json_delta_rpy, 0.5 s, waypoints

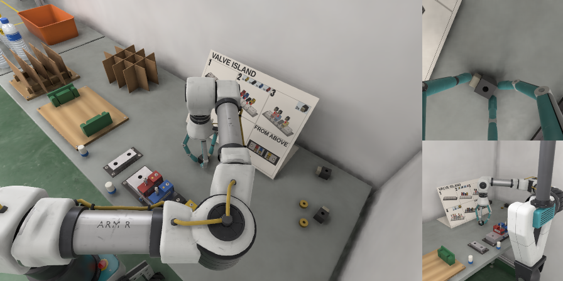R 537 -229 25, 0 0 -100, -100 3 0, 42, tips 0 -49 199, 14 8 200, -15 8 200. Base. Camera 172 -570 696, 51 42 -75, 65 -76 2

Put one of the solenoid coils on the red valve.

{"arm": {"position": {"x": 0.0, "y": 0.0, "z": 0.1}, "rotation": {"roll": 0.0, "pitch": -0.1, "yaw": -0.5}, "grip": 0.10, "thumb": {"thumb_x": 0.0, "thumb_y": 12.3, "thumb_z": -0.9}, "index": {"index_x": -10.6, "index_y": -9.9, "index_z": -2.7}, "middle": {"middle_x": 10.8, "middle_y": -9.5, "middle_z": -2.8}}, "base": {"forward": 0.3, "left": 0.2, "turn_left": 0.0}}
